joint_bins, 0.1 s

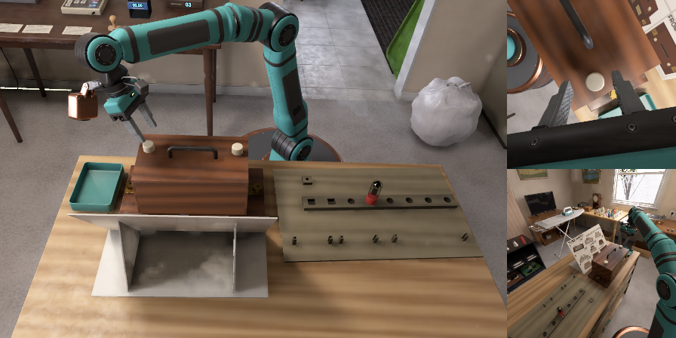R joints 57 12 73 21 108 61, 483 -514 221, 16 37 -92, 92 -40 0, 52. Camera 1329 -367 954, -68 11 -72, 11 99 5

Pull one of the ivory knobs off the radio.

128 128 128 128 128 128 121
